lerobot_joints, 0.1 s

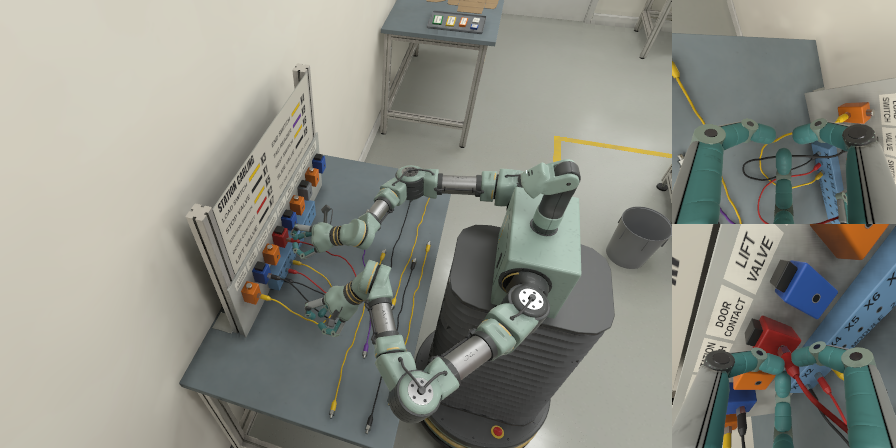R joints 84 1 -86 78 44 -92 -71, 721 74 178, 92 2 -39, -39 -1 -92, 14, tips 0 -9 129, 17 8 133, -15 7 133. L joints 96 59 -82 122 97 -114 -64, 547 338 201, 61 22 -76, 72 26 65, 22, tips 0 19 132, 16 -9 132, -16 -10 133. Torso joints 282. Base. Camera 265 911 1299, 23 -62 -75, -95 -31 -3
{"right_j1.pos": 83.5, "right_j2.pos": 1.3, "right_j3.pos": -86.3, "right_j4.pos": 77.9, "right_j5.pos": 44.5, "right_j6.pos": -92.2, "right_j7.pos": -70.7, "right_grip.pos": 10, "right_thumb_x.pos": 0.0, "right_thumb_y.pos": -8.5, "right_thumb_z.pos": 128.9, "right_index_x.pos": 16.9, "right_index_y.pos": 8.1, "right_index_z.pos": 133.2, "right_middle_x.pos": -15.4, "right_middle_y.pos": 7.4, "right_middle_z.pos": 132.7, "left_j1.pos": 96.3, "left_j2.pos": 59.4, "left_j3.pos": -82.1, "left_j4.pos": 121.8, "left_j5.pos": 97.1, "left_j6.pos": -113.7, "left_j7.pos": -63.8, "left_grip.pos": 15, "left_thumb_x.pos": 0.0, "left_thumb_y.pos": 19.0, "left_thumb_z.pos": 132.1, "left_index_x.pos": 16.3, "left_index_y.pos": -9.2, "left_index_z.pos": 132.4, "left_middle_x.pos": -16.3, "left_middle_y.pos": -9.7, "left_middle_z.pos": 132.8, "t1.pos": 281.6, "forward.pos": 0.0, "left.pos": 0.0, "turn_left.pos": 0.0}

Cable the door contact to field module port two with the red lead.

{"right_j1.pos": 81.9, "right_j2.pos": 1.0, "right_j3.pos": -87.5, "right_j4.pos": 77.9, "right_j5.pos": 40.4, "right_j6.pos": -92.7, "right_j7.pos": -67.7, "right_grip.pos": 17, "right_thumb_x.pos": 0.0, "right_thumb_y.pos": -18.5, "right_thumb_z.pos": 131.4, "right_index_x.pos": 19.8, "right_index_y.pos": 10.1, "right_index_z.pos": 133.2, "right_middle_x.pos": -18.0, "right_middle_y.pos": 9.7, "right_middle_z.pos": 132.7, "left_j1.pos": 96.3, "left_j2.pos": 59.4, "left_j3.pos": -82.1, "left_j4.pos": 121.9, "left_j5.pos": 97.1, "left_j6.pos": -113.7, "left_j7.pos": -63.8, "left_grip.pos": 16, "left_thumb_x.pos": 0.0, "left_thumb_y.pos": 19.2, "left_thumb_z.pos": 132.2, "left_index_x.pos": 16.5, "left_index_y.pos": -9.3, "left_index_z.pos": 132.6, "left_middle_x.pos": -16.5, "left_middle_y.pos": -9.4, "left_middle_z.pos": 132.8, "t1.pos": 281.6, "forward.pos": 0.1, "left.pos": 0.0, "turn_left.pos": 0.0}
